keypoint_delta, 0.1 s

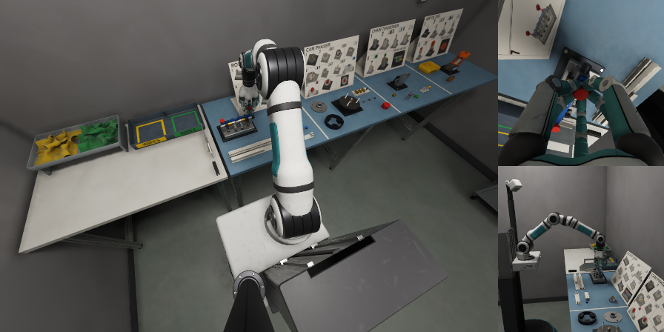R 1 646 743, 1 100 0, -7 0 -100, 20, tips 0 -17 146, 17 -5 146, 11 14 147, -10 15 147, -17 -5 147. Base. Camera 783, 0 87 50, 100 0 0

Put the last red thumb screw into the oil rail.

R500501499500501486502501515t501518489i483507490m485481485r513479484l523508485 B500500500
